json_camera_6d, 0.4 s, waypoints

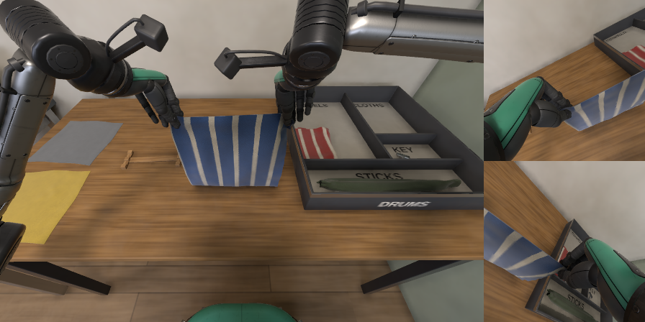R 95 -88 412, 17 64 75, -1 -76 65, 0, tips 15 45 123, 23 53 126, 3 47 125, -13 47 122, -28 49 110. L -139 -86 411, 26 63 73, 1 76 -65, 0, tips 14 -42 125, 23 -51 126, 5 -49 126, -12 -47 121, -28 -49 109. Base. Head 0 43. Camera 534, 0 -67 -74
{"right": {"position": [0.095, -0.088, 0.412], "rotation": [-0.985, 0.122, 0.123, -0.013, -0.758, 0.652], "gripper": 0.000, "thumb": [0.015, 0.045, 0.123], "index": [0.023, 0.053, 0.126], "middle": [0.003, 0.047, 0.125], "ring": [-0.013, 0.047, 0.122], "little": [-0.028, 0.049, 0.110]}, "left": {"position": [-0.139, -0.086, 0.411], "rotation": [0.966, -0.176, -0.189, 0.011, 0.759, -0.652], "gripper": 0.000, "thumb": [0.014, -0.042, 0.125], "index": [0.023, -0.051, 0.126], "middle": [0.005, -0.049, 0.126], "ring": [-0.012, -0.047, 0.121], "little": [-0.028, -0.049, 0.109]}, "base": [0.000, 0.000, 0.000], "head": [-0.001, 0.749]}

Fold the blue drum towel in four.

{"right": {"position": [0.095, -0.025, 0.413], "rotation": [-0.985, 0.117, 0.126, 0.011, -0.687, 0.726], "gripper": 0.000, "thumb": [0.018, 0.064, 0.115], "index": [0.019, 0.037, 0.120], "middle": [0.005, 0.041, 0.122], "ring": [-0.013, 0.048, 0.122], "little": [-0.028, 0.050, 0.110]}, "left": {"position": [-0.136, -0.023, 0.412], "rotation": [0.966, -0.176, -0.189, -0.018, 0.684, -0.729], "gripper": 0.001, "thumb": [0.018, -0.065, 0.115], "index": [0.019, -0.035, 0.120], "middle": [0.005, -0.042, 0.122], "ring": [-0.012, -0.047, 0.121], "little": [-0.028, -0.049, 0.109]}, "base": [0.000, 0.000, 0.000], "head": [-0.001, 0.749]}
